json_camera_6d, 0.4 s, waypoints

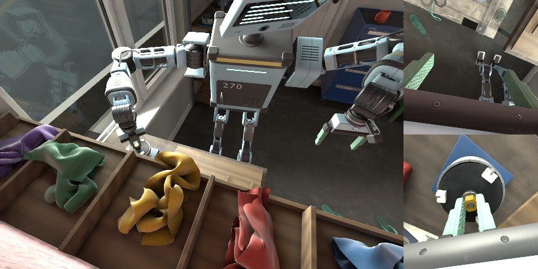R -314 51 950, 1 65 76, 87 -38 31, 18. L 482 33 705, 1 65 76, -98 -13 12, 110. Base. Camera 1685, -1 -65 -76
{"right": {"position": [-0.314, 0.051, 0.950], "rotation": [-0.489, -0.665, 0.565, 0.872, -0.377, 0.311], "gripper": 0.018}, "left": {"position": [0.482, 0.033, 0.705], "rotation": [-0.176, 0.753, -0.634, -0.984, -0.130, 0.119], "gripper": 0.110}, "base": [0.000, 0.000, 0.000]}

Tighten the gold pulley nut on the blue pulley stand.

{"right": {"position": [-0.314, 0.051, 0.949], "rotation": [-0.852, -0.396, 0.342, 0.523, -0.652, 0.548], "gripper": 0.033}, "left": {"position": [0.481, 0.033, 0.705], "rotation": [-0.176, 0.753, -0.634, -0.984, -0.130, 0.119], "gripper": 0.110}, "base": [-0.001, 0.000, -0.001]}
